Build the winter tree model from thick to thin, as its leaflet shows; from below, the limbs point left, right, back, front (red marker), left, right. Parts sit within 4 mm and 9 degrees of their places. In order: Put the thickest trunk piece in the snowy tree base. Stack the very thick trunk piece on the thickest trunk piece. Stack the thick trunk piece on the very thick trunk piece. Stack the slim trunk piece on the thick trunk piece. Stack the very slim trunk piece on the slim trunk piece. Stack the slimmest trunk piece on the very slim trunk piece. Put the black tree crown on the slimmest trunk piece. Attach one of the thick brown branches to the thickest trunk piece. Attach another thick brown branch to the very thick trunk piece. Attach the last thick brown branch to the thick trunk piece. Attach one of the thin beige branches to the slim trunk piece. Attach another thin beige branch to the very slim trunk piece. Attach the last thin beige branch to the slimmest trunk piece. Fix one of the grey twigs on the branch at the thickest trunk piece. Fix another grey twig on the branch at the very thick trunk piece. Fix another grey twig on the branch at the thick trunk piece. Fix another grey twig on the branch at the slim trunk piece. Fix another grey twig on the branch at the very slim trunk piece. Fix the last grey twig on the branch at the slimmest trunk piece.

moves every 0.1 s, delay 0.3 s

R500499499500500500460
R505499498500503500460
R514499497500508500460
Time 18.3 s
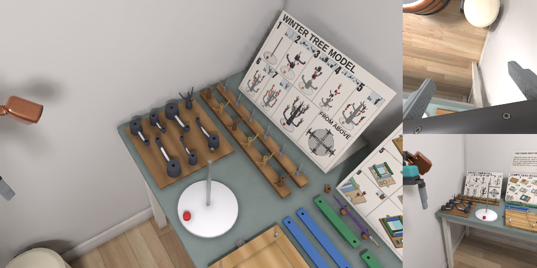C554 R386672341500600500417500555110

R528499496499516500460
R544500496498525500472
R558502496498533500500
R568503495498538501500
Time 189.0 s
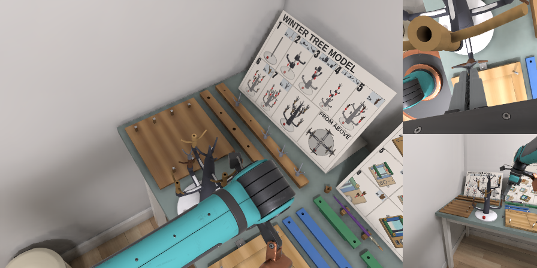C554 R517686327488596523588500547003

hold
R500498499500501501500
R500496500500501502500
R500495500
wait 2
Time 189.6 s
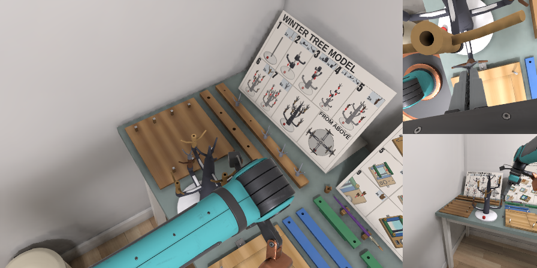C554 R517686328488597523588500548003

hold
hold
hold
hold
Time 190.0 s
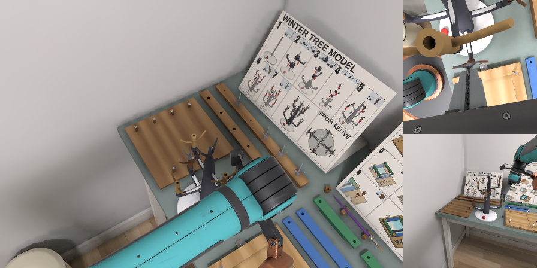C554 R517685328486596523588501547003

R501500498
hold
hold
R500499499
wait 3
R499500500
R498501500
R498503499501500499500
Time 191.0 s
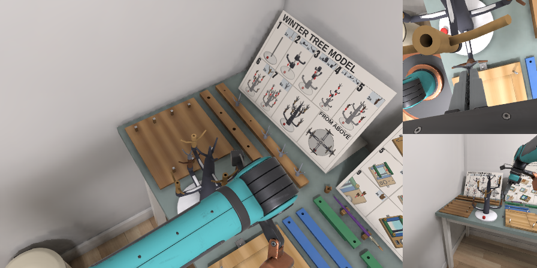C554 R518685328486596523588501547003

R499504499
R499505499
R499506499
R499507499
R500506498
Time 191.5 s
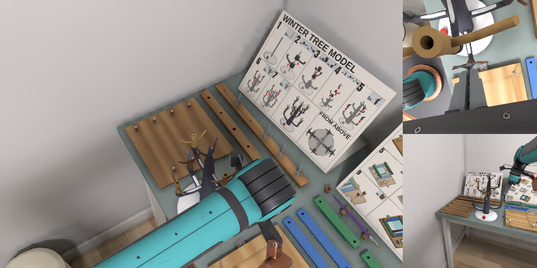C554 R517686328487596524588500547003

hold
hold
hold
R499501499
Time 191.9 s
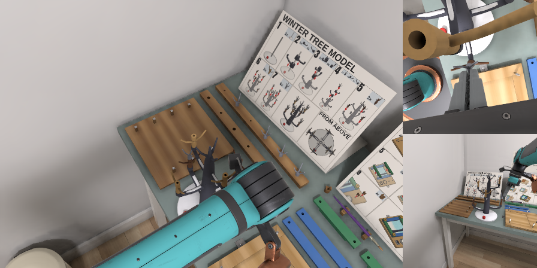C554 R517688328487596524588500547003

R499502499500500500515
hold
hold
hold
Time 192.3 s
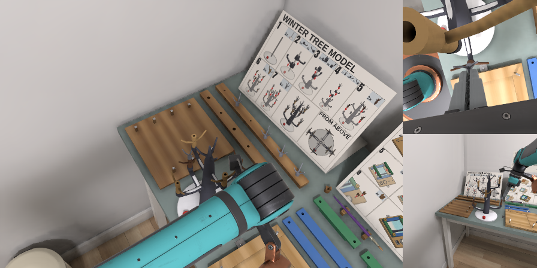C554 R517689328487596524588500547003

R501499498
R504495492
R507492486
R510492484
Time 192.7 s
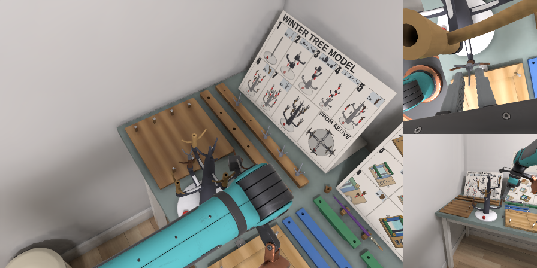C554 R517689328487596524588500547018

R513495488
R520503499499499500500
R527509512498499499500
R537516527497499499500
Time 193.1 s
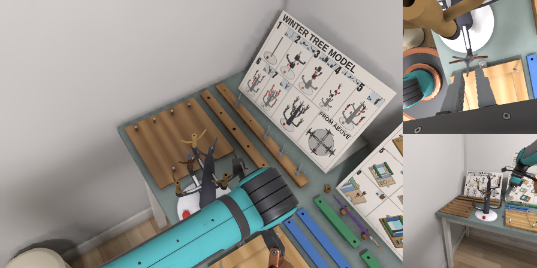C554 R519688325487596524588500547018

R544520538497499498500
R551525548497499498500
R554528553497499498500
R555530555497499498500
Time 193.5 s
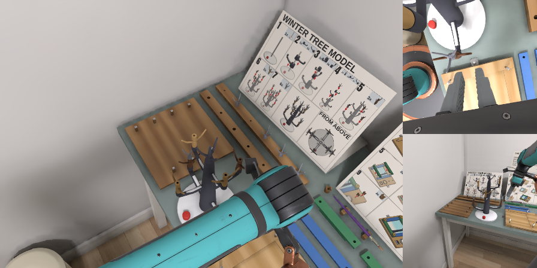C554 R527690327487597522588500548018

R554531554497499498500
R553531554497499498500
R553530554497499497500
R550529551
